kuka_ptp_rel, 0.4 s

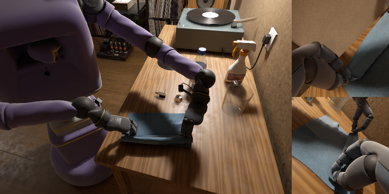R joints 78 -6 -97 70 -139 38 -140, 512 192 15, 10 14 -99, 56 81 17, 0, tips 17 37 104, 26 48 106, 7 48 106. L joints 51 42 -26 61 95 -63 -66, 634 370 44, 20 -21 -96, -58 76 -29, 0, tips 16 -34 106, 26 -41 107, 7 -41 107. Torso joints 255. Camera 883 89 566, -65 33 -69, 48 87 -4

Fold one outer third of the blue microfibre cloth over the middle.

R: GRIP(1.3)
L: PTP_REL {A1 -0.19, A2 0.32, A3 0.34, A4 0.12, A5 0.37, A6 -0.22, A7 -0.21}
L: GRIP(0.4)
L: SET_thumb({thumb_x -2.9, thumb_y 22.7, thumb_z 11.2})
L: SET_index({index_x 0.0, index_y -19.6, index_z 8.8})
L: SET_middle({middle_x 0.0, middle_y -16.1, middle_z 4.9})
